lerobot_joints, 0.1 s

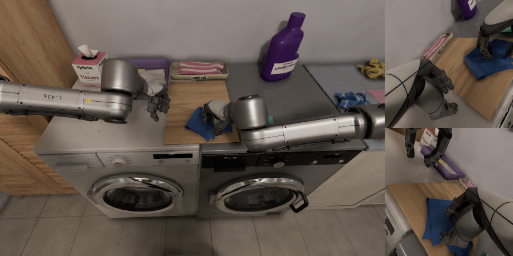R joints 65 54 -87 127 18 -59 81, 585 -66 46, 15 7 -99, 87 46 16, 31, tips 15 27 134, 25 75 136, 6 74 136, -11 75 131. L joints 73 60 -83 128 43 -63 74, 597 113 97, -1 1 -100, -92 38 1, 29, tips 15 -28 134, 25 -73 135, 7 -73 135, -11 -74 131. Torso joints 706. Base. Head 0 49. Camera 134 0 552, 66 0 -76, 0 -100 0
{"right_j1.pos": 64.7, "right_j2.pos": 53.9, "right_j3.pos": -87.4, "right_j4.pos": 126.5, "right_j5.pos": 18.2, "right_j6.pos": -59.2, "right_j7.pos": 81.4, "right_grip.pos": 30, "right_thumb_x.pos": 14.6, "right_thumb_y.pos": 26.7, "right_thumb_z.pos": 134.5, "right_index_x.pos": 24.7, "right_index_y.pos": 74.5, "right_index_z.pos": 135.7, "right_middle_x.pos": 6.0, "right_middle_y.pos": 74.0, "right_middle_z.pos": 135.7, "right_ring_x.pos": -11.1, "right_ring_y.pos": 74.8, "right_ring_z.pos": 131.4, "left_j1.pos": 73.2, "left_j2.pos": 59.9, "left_j3.pos": -83.4, "left_j4.pos": 127.9, "left_j5.pos": 42.6, "left_j6.pos": -62.5, "left_j7.pos": 74.5, "left_grip.pos": 28, "left_thumb_x.pos": 14.9, "left_thumb_y.pos": -28.3, "left_thumb_z.pos": 133.8, "left_index_x.pos": 25.0, "left_index_y.pos": -73.2, "left_index_z.pos": 135.4, "left_middle_x.pos": 6.6, "left_middle_y.pos": -73.4, "left_middle_z.pos": 135.2, "left_ring_x.pos": -11.3, "left_ring_y.pos": -74.2, "left_ring_z.pos": 131.3, "t1.pos": 706.0, "forward.pos": 0.0, "left.pos": 0.0, "turn_left.pos": 0.0, "pan.pos": 0.0, "tilt.pos": 48.8}

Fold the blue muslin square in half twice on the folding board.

{"right_j1.pos": 68.5, "right_j2.pos": 51.9, "right_j3.pos": -89.7, "right_j4.pos": 125.3, "right_j5.pos": 24.8, "right_j6.pos": -59.2, "right_j7.pos": 80.3, "right_grip.pos": 30, "right_thumb_x.pos": 15.0, "right_thumb_y.pos": 27.3, "right_thumb_z.pos": 134.5, "right_index_x.pos": 24.6, "right_index_y.pos": 73.8, "right_index_z.pos": 135.8, "right_middle_x.pos": 6.0, "right_middle_y.pos": 74.0, "right_middle_z.pos": 135.7, "right_ring_x.pos": -11.1, "right_ring_y.pos": 74.8, "right_ring_z.pos": 131.4, "left_j1.pos": 73.3, "left_j2.pos": 59.9, "left_j3.pos": -83.4, "left_j4.pos": 128.0, "left_j5.pos": 42.7, "left_j6.pos": -62.5, "left_j7.pos": 74.5, "left_grip.pos": 28, "left_thumb_x.pos": 15.0, "left_thumb_y.pos": -27.9, "left_thumb_z.pos": 133.8, "left_index_x.pos": 25.0, "left_index_y.pos": -73.4, "left_index_z.pos": 135.4, "left_middle_x.pos": 6.6, "left_middle_y.pos": -73.4, "left_middle_z.pos": 135.1, "left_ring_x.pos": -11.3, "left_ring_y.pos": -74.1, "left_ring_z.pos": 131.4, "t1.pos": 705.3, "forward.pos": 0.1, "left.pos": 0.0, "turn_left.pos": 0.0, "pan.pos": 0.0, "tilt.pos": 48.8}
